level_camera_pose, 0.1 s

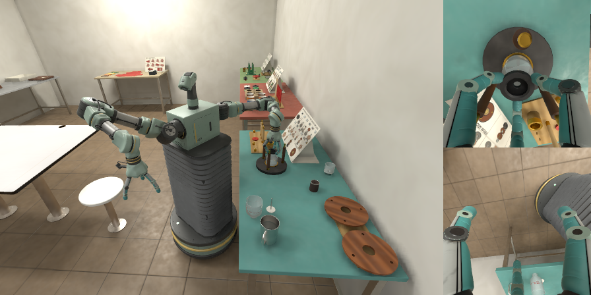R -397 648 758, 0 100 0, 68 0 73, 142, tips 0 -82 147, 71 41 147, -71 41 147. L 311 740 1202, 0 100 0, -100 0 -8, 52, tips 0 34 146, 30 -16 146, -30 -17 146. Base. Camera 867, -2 50 86, 100 4 0
R401662439500600500568500573142t500500500i500500500m500500500 L578685550500600500400500492052t500500500i500500500m500500500 B500500500

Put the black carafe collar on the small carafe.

L577686551499600500400499492038t500484494i480512492m521512492
